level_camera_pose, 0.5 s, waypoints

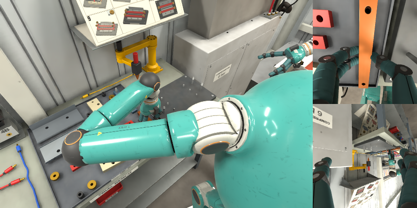R 526 532 728, -83 56 2, -2 0 -100, 126, tips 0 -75 146, 12 74 147, -12 74 147. L -22 659 485, 0 100 0, 78 0 62, 17, tips 0 18 145, 12 -16 146, -12 -16 146. Base. Camera 683, 0 74 67, 100 0 0
R631633432417556502498500400126t500500500i500500500m500500500 L495665371500600500578500562017t500500500i500500500m500500500 B500500500

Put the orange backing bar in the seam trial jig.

L495662371500600500578500562002t500466481i500525488m500525488
